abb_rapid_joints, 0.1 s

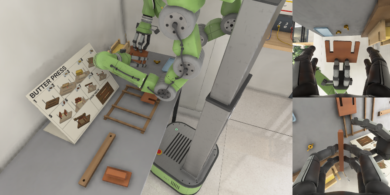R joints -16 -24 64 83 147 150 55, 404 9 190, -3 45 -89, -4 89 45, 5, tips 18 -11 145, 18 10 146, -18 10 146, -18 -11 146. L joints 17 -19 32 96 122 -142 -113, 397 69 171, 5 -88 -46, 100 6 -1, 126, tips 19 74 147, 18 -74 146, -18 -74 147, -18 74 147. Torso joints 756. Base. Camera -200 742 819, 41 -54 -74, -79 -61 0
T_ROB_R: MoveAbsJ [-16.0,-24.1,63.6,83.0,146.6,150.1,54.8], vmax, fine, tool0;
T_ROB_R: g_MoveTo 5.0;
T_ROB_R: Set_thumb [18.5,-10.7,145.4];
T_ROB_R: Set_index [18.4,10.3,146.1];
T_ROB_R: Set_middle [-18.4,10.3,145.7];
T_ROB_R: Set_ring [-18.4,-10.7,145.6];
T_ROB_L: MoveAbsJ [17.1,-19.4,31.6,96.1,122.1,-142.2,-113.4], vmax, fine, tool0;
T_ROB_L: g_MoveTo 126.1;
T_ROB_L: Set_thumb [18.6,73.7,146.8];
T_ROB_L: Set_index [18.4,-74.3,146.5];
T_ROB_L: Set_middle [-18.4,-74.1,146.8];
T_ROB_L: Set_ring [-18.4,74.0,146.7];
Set_torso [755.6];
Set_base [0.0,0.0,0.0];

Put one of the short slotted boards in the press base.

T_ROB_R: MoveAbsJ [-13.9,-24.7,65.5,81.3,145.2,151.6,50.8], vmax, fine, tool0;
T_ROB_R: g_MoveTo 0.0;
T_ROB_R: Set_thumb [18.5,19.2,127.3];
T_ROB_R: Set_index [18.4,-30.7,115.3];
T_ROB_R: Set_middle [-18.4,-31.4,115.9];
T_ROB_R: Set_ring [-18.4,30.0,116.0];
T_ROB_L: MoveAbsJ [17.9,-20.6,33.6,96.5,122.4,-144.9,-108.4], vmax, fine, tool0;
T_ROB_L: Set_middle [-18.4,-74.3,146.8];
T_ROB_L: Set_ring [-18.4,73.8,146.7];
